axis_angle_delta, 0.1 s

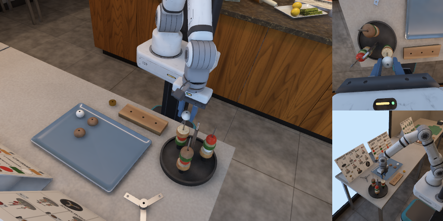R 434 335 184, 0 0 -100, 11 -99 0, 31. Base. Camera 931 534 708, -63 -35 -70, -57 82 10

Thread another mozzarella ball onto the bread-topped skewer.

position: -0.1 -0.1 -2.2; rotation: -0.54 -0.83 0.13 0.1; gripper: 2.7
base: 0.0 0.0 0.0
